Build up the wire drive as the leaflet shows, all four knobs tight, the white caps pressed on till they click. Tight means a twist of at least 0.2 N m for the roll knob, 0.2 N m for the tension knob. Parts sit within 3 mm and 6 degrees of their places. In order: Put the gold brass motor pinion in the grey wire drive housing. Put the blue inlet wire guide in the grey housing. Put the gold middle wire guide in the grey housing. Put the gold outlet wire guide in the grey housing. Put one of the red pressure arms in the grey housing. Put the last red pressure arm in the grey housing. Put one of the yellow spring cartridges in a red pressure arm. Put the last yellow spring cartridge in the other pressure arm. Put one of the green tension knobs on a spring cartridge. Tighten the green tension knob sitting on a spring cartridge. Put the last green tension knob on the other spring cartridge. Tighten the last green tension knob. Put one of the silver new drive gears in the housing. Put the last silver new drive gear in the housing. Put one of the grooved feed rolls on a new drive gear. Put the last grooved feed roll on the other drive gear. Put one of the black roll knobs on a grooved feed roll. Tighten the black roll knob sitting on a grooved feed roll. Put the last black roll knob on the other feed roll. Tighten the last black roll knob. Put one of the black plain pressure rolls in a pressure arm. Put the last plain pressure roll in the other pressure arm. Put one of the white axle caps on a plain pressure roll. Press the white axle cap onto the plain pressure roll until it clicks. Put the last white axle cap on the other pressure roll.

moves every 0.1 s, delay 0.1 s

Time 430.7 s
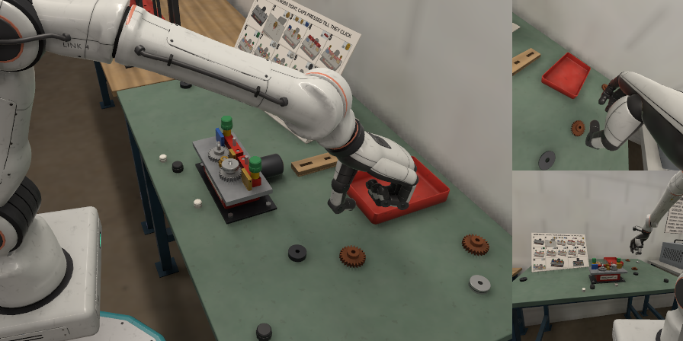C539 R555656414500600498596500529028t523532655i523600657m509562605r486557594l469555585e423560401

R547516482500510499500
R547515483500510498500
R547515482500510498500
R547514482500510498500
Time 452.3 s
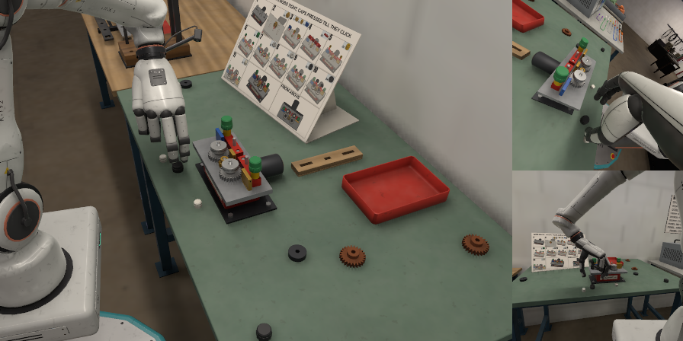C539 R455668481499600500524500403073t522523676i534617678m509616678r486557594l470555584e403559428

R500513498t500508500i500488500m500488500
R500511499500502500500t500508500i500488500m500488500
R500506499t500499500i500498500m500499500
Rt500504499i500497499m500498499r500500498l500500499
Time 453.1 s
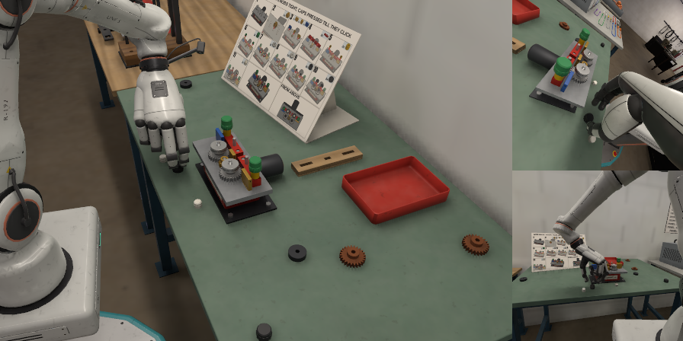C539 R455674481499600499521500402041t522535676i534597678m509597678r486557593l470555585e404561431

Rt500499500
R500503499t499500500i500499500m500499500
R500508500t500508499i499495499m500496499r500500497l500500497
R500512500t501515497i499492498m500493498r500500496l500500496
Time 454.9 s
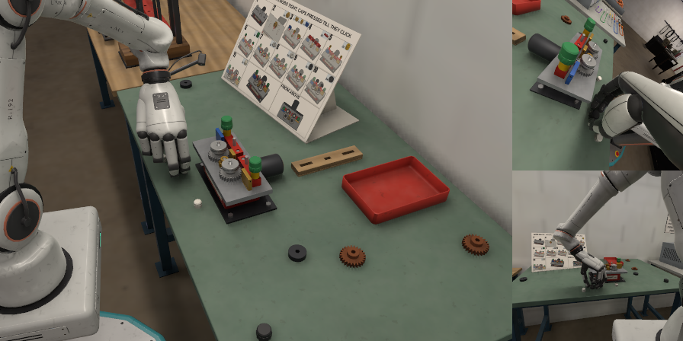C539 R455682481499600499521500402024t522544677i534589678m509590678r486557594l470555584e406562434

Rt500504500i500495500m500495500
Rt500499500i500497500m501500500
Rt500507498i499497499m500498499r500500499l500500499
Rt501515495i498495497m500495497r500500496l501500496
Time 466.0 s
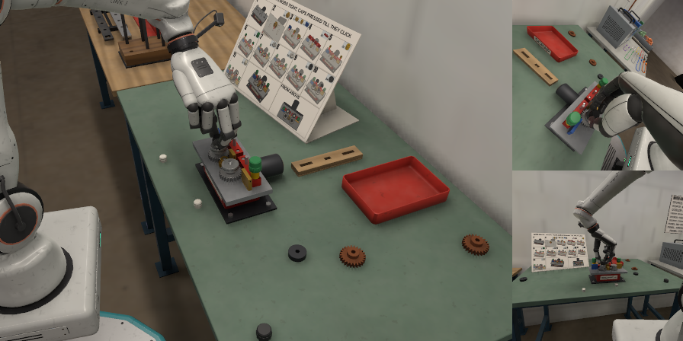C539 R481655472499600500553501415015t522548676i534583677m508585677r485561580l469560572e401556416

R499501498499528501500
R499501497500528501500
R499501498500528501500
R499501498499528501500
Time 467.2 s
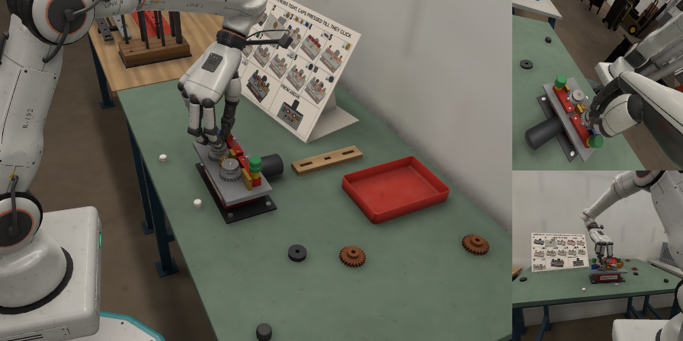C539 R480655472500600501434500425015t522547676i534583677m508585677r485561580l469560572e424567433

R498501499501528501500
R499500499501528500500
R499501499501527500500
R498501499501526501500
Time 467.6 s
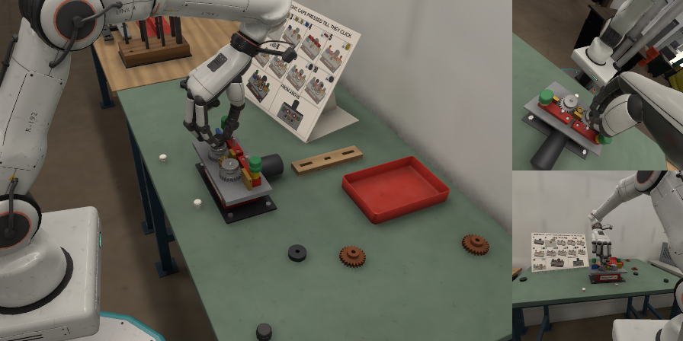C539 R480655472500600500409500459015t522548676i534583677m508585677r485561580l469560572e428568431

R499500499501523501500
R499500499501520500500
R498500499501513500500
hold
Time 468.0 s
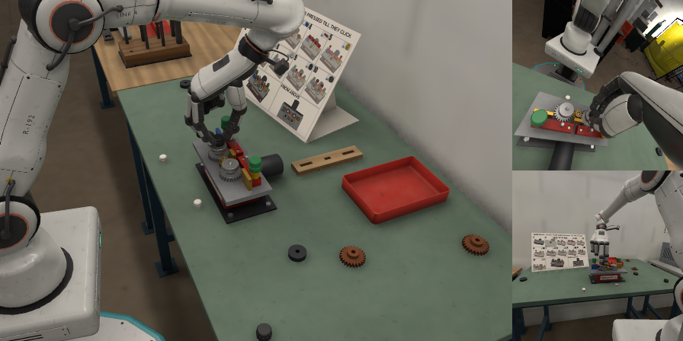C539 R480655472500600500400500490015t521547676i534583677m508585677r485561580l469560572e429568427

R499500500501501500500
hold
Rt500512497i499495499m500496499
Rt500505499i500498500m500498500
Rt500499500i500501500m500501500
Rt500499500
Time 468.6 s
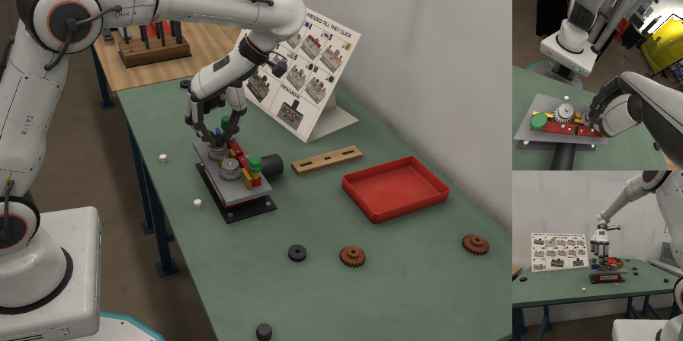C539 R480655472500600501400500492018t522546676i534584678m508586677r485561580l469560572e429567426

Rt500498500i500502500m500502500
Rt500498500i500502500m500503500
R499500499t500498500i500503500m500503500
Rm500501500
hold
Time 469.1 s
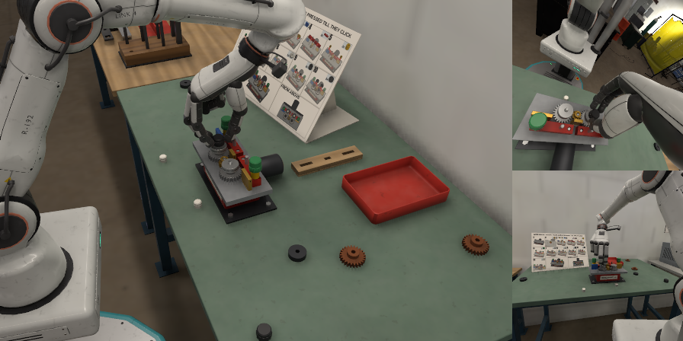C539 R480656472500600501400500492023t521543676i534587678m508589677r485561580l469560572e429567426

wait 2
R499497499500496500500i500502500m500501500r500498503l501498503
R499495499500491500500t500499500r501496505l501497504
R499494499500486500500i500502500m500502500r500498508l501497508
R499494499500483500500r500499506
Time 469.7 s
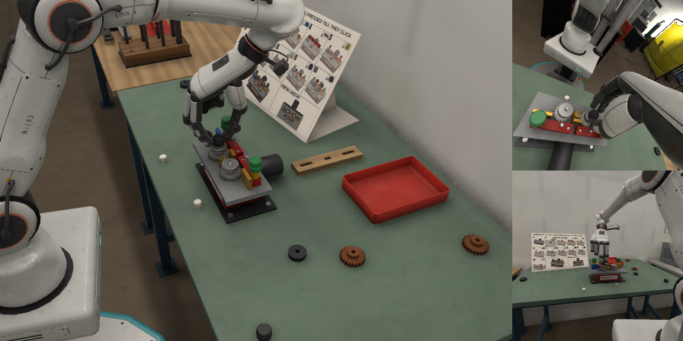C539 R480655472500600501401500486025t521543676i534589678m508589677r486559583l469558575e429567427

R500496499500477500500i500501500l501499505
R500499499500469500500t500499500r500500503
R499500499499461500500m500500501r500500503l500500503
R499500499499456499500r500500503
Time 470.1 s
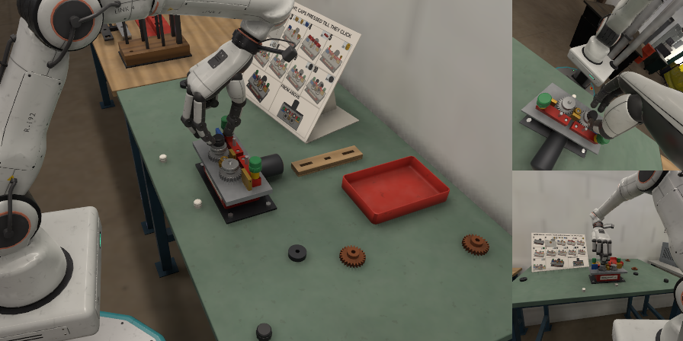C539 R480653472499600503412501452027t521542676i534590678m508591677r486558589l470555582e428568430

R499500499499452499500r500500503l500500502
R499499499499452499500
R499499499498451499500
R499499499499451499500
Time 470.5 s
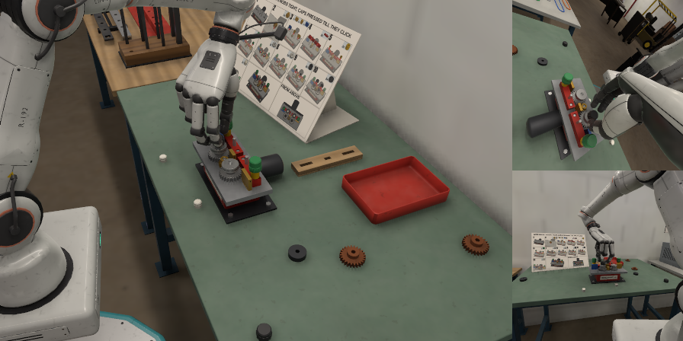C539 R481654472498600502464501407027t521542676i534591678m508591678r486558593l470555584e419565431

R499499499499451499500
R499498499499452499500
R499498499500452499500
R499499499501452499500
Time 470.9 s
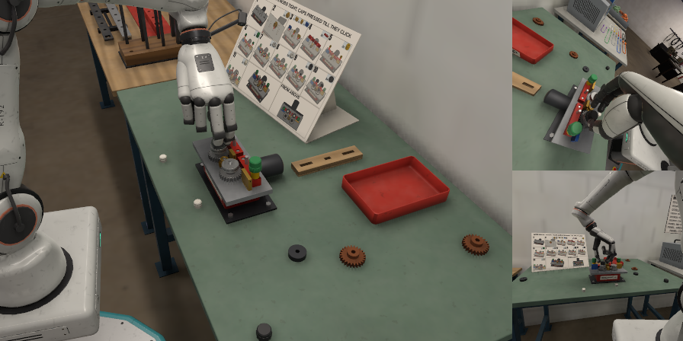C539 R481654472498600499536500407028t521542676i534591678m508591678r486558593l470555584e406558422

R499499499501451499500
R498498500501451499500
R499498499501452499500
R499499498501453499500
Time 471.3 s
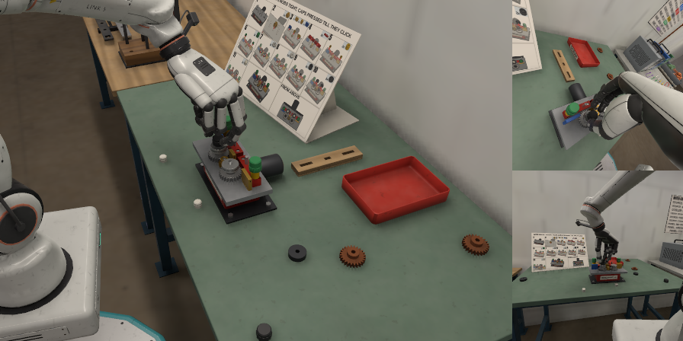C539 R481654473498600498590501456028t521542676i534591678m508591678r486558593l470555584e393554404

R499499498501458499500
R499498499502466499500
R499499499502471499500
R500499499502476500500
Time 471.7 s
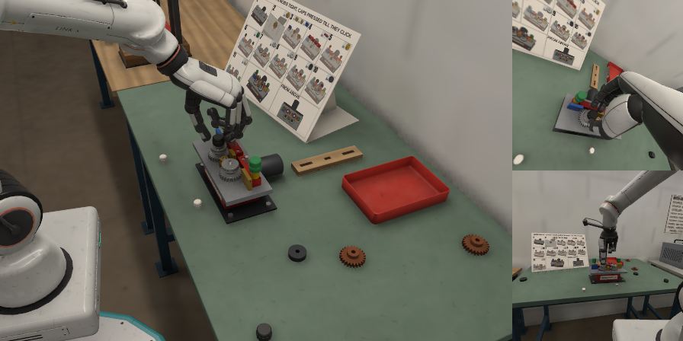C539 R481654473499600497598501518028t521542676i534591678m508591678r486558593l470555584e382555392

R500499499502479500500
R500499499502480500500
R500498498502480499500
R501498499501481500500
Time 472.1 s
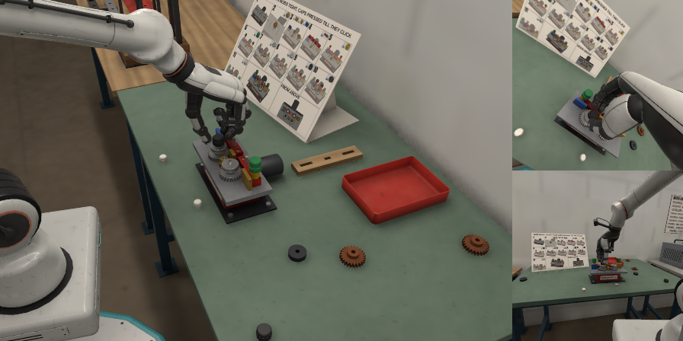C539 R480654473500600498586501550028t521542676i534591678m508591678r486558593l470555584e378556391

R501499499501482500500
R501500499501482500500
R501500499501481500500
R501500499501480501500
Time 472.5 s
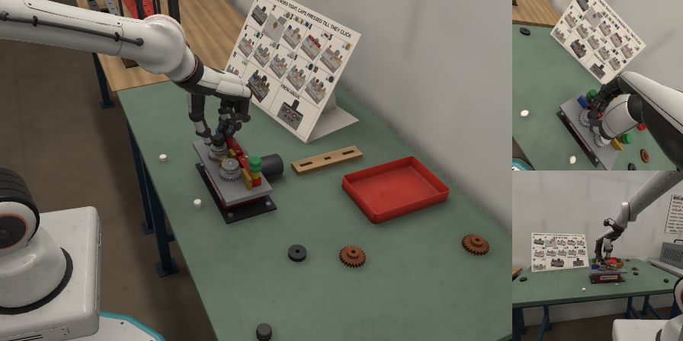C539 R481653473502600498568501573028t521542676i534591678m508591678r486558593l470555584e378555393

R501500499501479501500
R500499500501475501500
R500500500501473501500
R501500499501469501500
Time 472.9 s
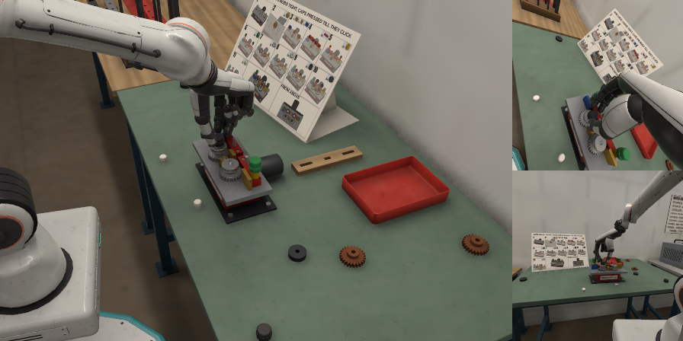C539 R480653473502600499540501592028t521542676i534591678m508591678r486558593l470555584e384555398

R501500499500464501500
R500501499500460502500m501502500
R499501500499456502500
R500501500499454502500m501504500
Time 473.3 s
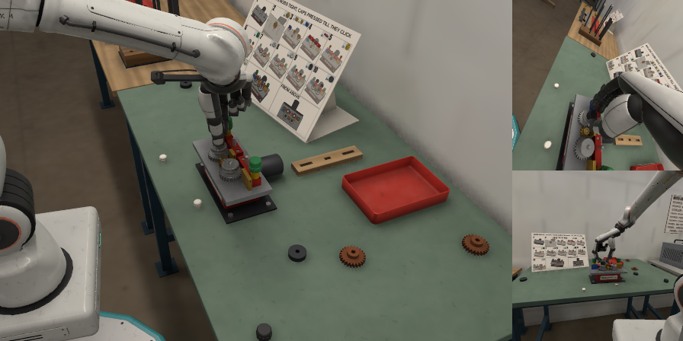C539 R480653473503600500488500599027t521542676i534591678m508589677r486558593l470555584e398555404

R501500500499459502500m500501500
R501502499499466502500
R500504499499474502500
R499505499499480502500t500502500i500498500m500497500
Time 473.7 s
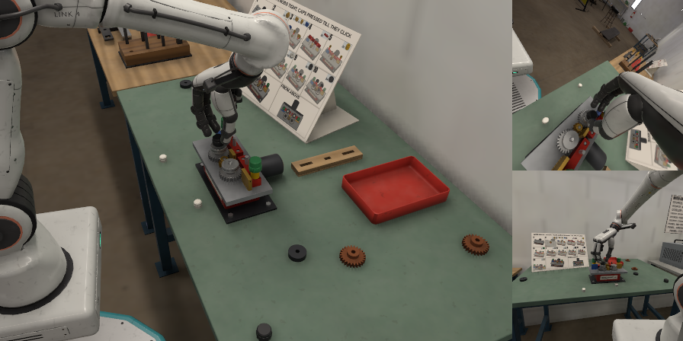C539 R480653473503600502432500573028t521542676i534591678m509592678r486558593l470555584e415559412

R499505499498485501500t500503500i499499500m500499500
R499504500499490501500t500499500i499500500
R499502499499495501500t500501500i499500500m500499500
Rt501506499i500497500m500497499r500500498l501500498
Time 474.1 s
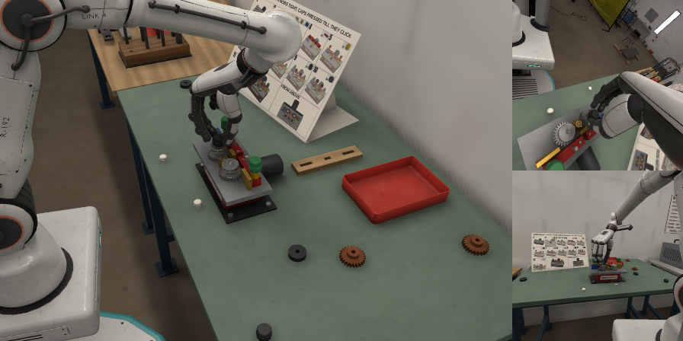C539 R480655473501600502416500555026t521543676i533590678m509590678r486558593l470555584e422561416

R499500499t501511498i500495499m500495499r500500496l501501496
Rt501510497m500496498r500500496
Rt500498500i500498500m500499501r500499503l500500502
Rt500499500i500502500m500502501
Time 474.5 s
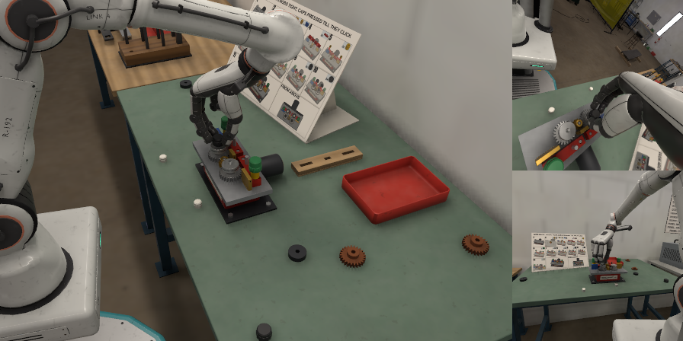C539 R480656473501600501416500554019t521546676i533586677m509586677r486558590l470556581e422562416

Rt500505499i500499500m500499500r500500502l500500502
Rt501511498i500497499m500497499r500500496l500500496
R499499499500503500500t501512497i499496499m500496498l501500496
R499499499500511500500t501512497i499496499m499496499r500500496l501501496
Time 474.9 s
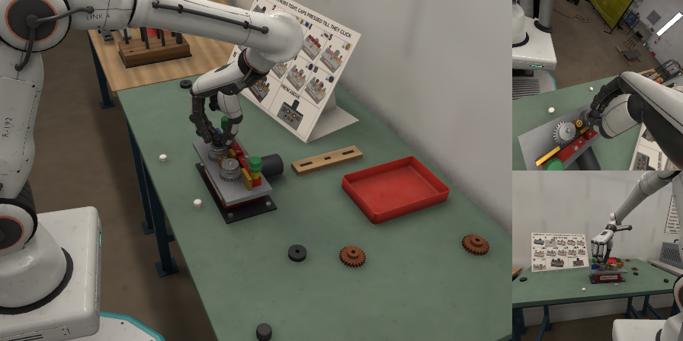C539 R480656473501600501416500554019t521545676i533586677m509586677r486557592l470556583e422562416

R499499499500520500500r500500496l501501497
R499499499501528500500r500501496l500501497
R498499499501534500500r500501496l500501497
R499499499501538499500r500501496l500501497
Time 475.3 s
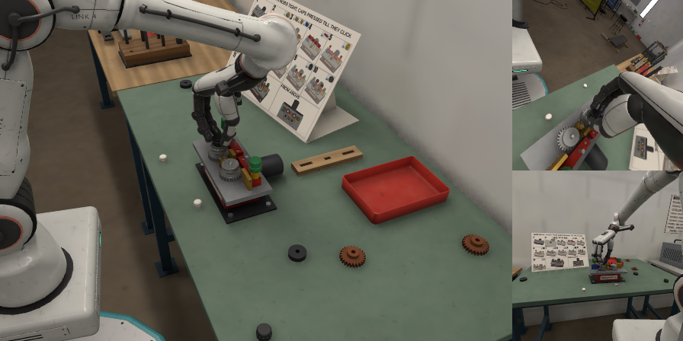C539 R480656473501600500433500575018t521547676i533586677m508585677r486557586l470557578e417559413

R499499499501541499500r500501496l500501497
R499499499501542498500
R499499500501541498500r500501497l500501498
R502499500501540498500
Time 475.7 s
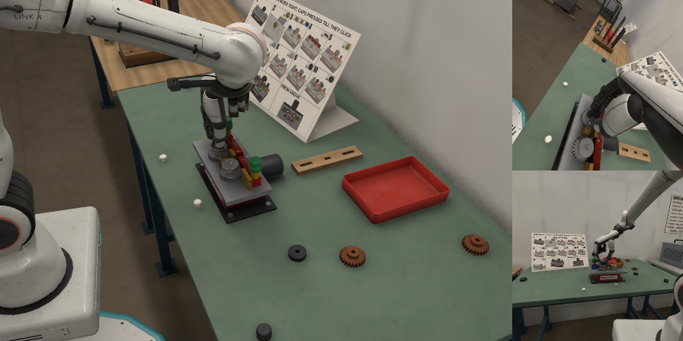C539 R479656473500600499486501599017t519547676i533584677m510587677r486558582l470558574e401555405

R506500500500538498500r499502498
R510500499500535498500r499502499
R513501497499533499500r499502499
R513503496498530499500
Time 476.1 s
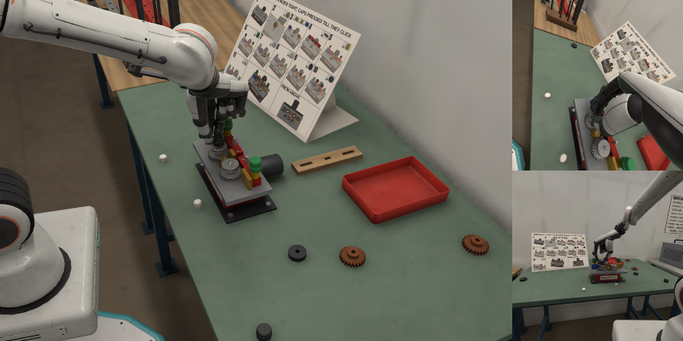C539 R477655474501600501535499594009t523554674i533582676m512586679r486560580l469559573e385554398

R512504495497526499500
R506503496498522500500t493502500i500498500m499492497
R504503496498519499500
R503503497499518499500m500493498
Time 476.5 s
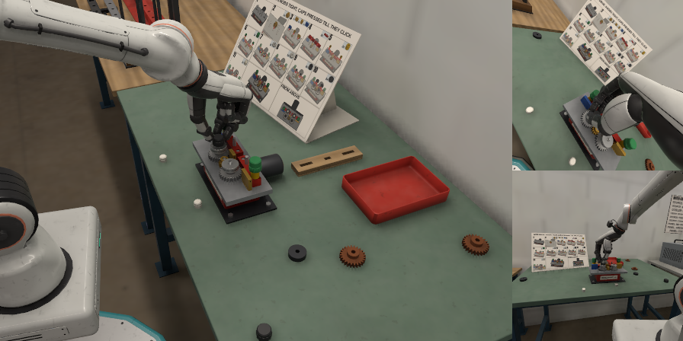C539 R480655474500600500567500574009t531555674i533582676m508587678r485560580l469559573e379555394

R503504497499517499500t492504499
R503504496499516499500i500499500
R502504496499516499500
R502504496499517499500
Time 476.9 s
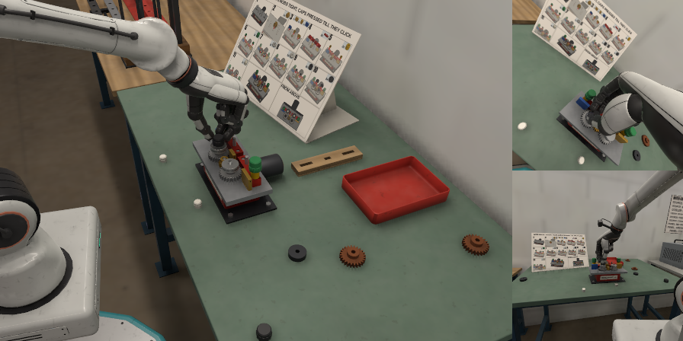C539 R480655474500600500584500554009t530553675i533582677m509587678r485560580l469559573e378556392

R502504496498520499500
R502504496498523500500
R501504495499526500500
R501504495499532500500
